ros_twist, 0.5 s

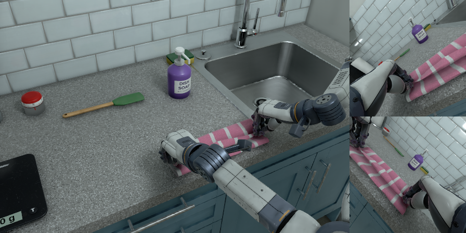R 361 194 27, 26 9 -96, 91 31 28, 0, tips 13 43 125, 21 49 125, 4 53 126, -12 47 122, -28 49 109. L 371 446 30, 34 0 -94, -94 0 -34, 0, tips 17 -39 126, 23 -51 126, 5 -47 125, -13 -47 122, -27 -49 109. Camera -153 733 659, 69 -36 -63, -46 -89 1

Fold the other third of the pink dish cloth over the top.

right_twist: {linear: {x: 0.000, y: 0.000, z: 0.000}, angular: {x: 0.00, y: 0.00, z: 0.00}}
right_gripper: {position: 0.041}
right_thumb: {thumb_x: -0.005, thumb_y: -0.091, thumb_z: 0.018}
right_index: {index_x: 0.004, index_y: 0.071, index_z: 0.010}
right_middle: {middle_x: -0.002, middle_y: 0.057, middle_z: 0.005}
right_ring: {ring_x: 0.000, ring_y: 0.050, ring_z: 0.001}
right_little: {little_x: -0.002, little_y: 0.050, little_z: 0.001}
left_twist: {linear: {x: 0.000, y: 0.000, z: 0.000}, angular: {x: 0.00, y: 0.00, z: 0.00}}
left_gripper: {position: 0.041}
left_thumb: {thumb_x: -0.005, thumb_y: 0.090, thumb_z: 0.017}
left_index: {index_x: 0.002, index_y: -0.074, index_z: 0.010}
left_middle: {middle_x: -0.001, middle_y: -0.060, middle_z: 0.005}
left_ring: {ring_x: 0.000, ring_y: -0.050, ring_z: 0.000}
left_little: {little_x: -0.002, little_y: -0.051, little_z: 0.000}
